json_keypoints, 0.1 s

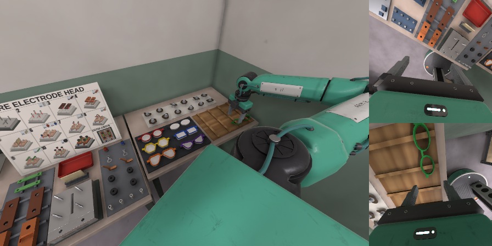R 251 -656 74, -1 0 -100, -94 34 1, 68. L 478 248 290, 0 0 -100, 0 -100 0, 110. Base. Head -49 45. Camera 105 -63 580, 46 -53 -71, -76 -65 0
{"right": {"points": [251.4, -656.1, 193.8, 292.1, -670.8, 73.5, 209.5, -640.5, 74.1]}, "left": {"points": [478.3, 248.2, 410.3, 478.1, 183.3, 290.3, 477.9, 313.3, 290.3]}, "base": [0.0, 0.0, 0.000], "head": [-0.862, 0.793]}

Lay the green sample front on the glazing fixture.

{"right": {"points": [233.2, -707.0, 193.5, 273.8, -722.3, 73.3, 191.2, -692.0, 73.7]}, "left": {"points": [477.9, 248.4, 411.1, 477.9, 183.3, 291.1, 477.8, 313.3, 291.0]}, "base": [0.1, -0.1, 0.000]}
